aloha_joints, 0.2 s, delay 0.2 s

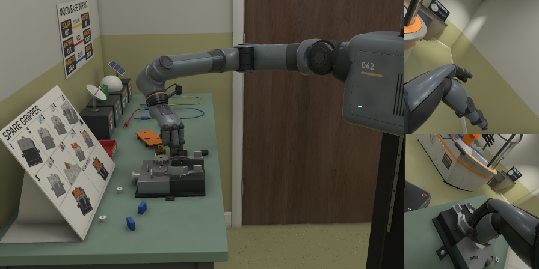R joints 9 83 -5 90 123 -82 -76, 478 -446 907, 2 6 -100, 21 97 7, 1, tips 17 37 123, 24 55 124, 6 53 124, -14 42 56. L joints -31 44 44 144 -116 43 -90, 446 285 1121, 71 -68 -21, -69 -73 3, 96, tips 17 13 122, 29 -106 123, 6 -107 125, -18 -107 121. Torso joints 606. Camera 1203 530 1396, -61 -72 -34, -76 65 -2
[-0.545, 0.764, 0.774, 2.509, -2.027, 0.752, -1.575, 1.00, 0.017, 0.013, 0.122, 0.029, -0.106, 0.123, 0.006, -0.107, 0.125, -0.018, -0.107, 0.121, 0.150, 1.453, -0.091, 1.579, 2.143, -1.424, -1.328, 0.01, 0.017, 0.037, 0.123, 0.024, 0.055, 0.124, 0.006, 0.053, 0.124, -0.014, 0.042, 0.056, 0.606]

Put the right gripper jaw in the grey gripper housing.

[-0.545, 0.764, 0.774, 2.510, -2.027, 0.752, -1.575, 1.00, 0.017, 0.013, 0.122, 0.029, -0.106, 0.124, 0.006, -0.107, 0.125, -0.018, -0.107, 0.121, 0.146, 1.437, -0.098, 1.571, 2.136, -1.416, -1.333, 0.00, 0.019, 0.059, 0.114, 0.023, 0.043, 0.120, 0.006, 0.042, 0.118, -0.013, 0.043, 0.056, 0.606]
